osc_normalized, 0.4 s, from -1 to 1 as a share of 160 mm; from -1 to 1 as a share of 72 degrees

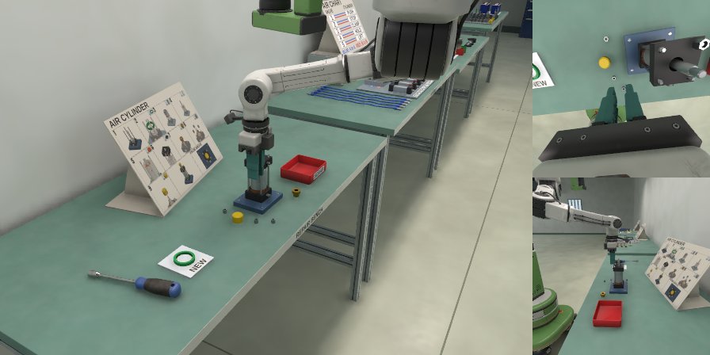R 773 -64 140, 1 0 -100, 32 -95 0, 18. Base. Camera -52 676 684, 65 -61 -45, -68 -73 1

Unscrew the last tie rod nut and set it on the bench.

[0.161, -0.151, 0.276, 0.002, -0.002, -0.503, 0.68, 0.000, 0.000, 0.000]
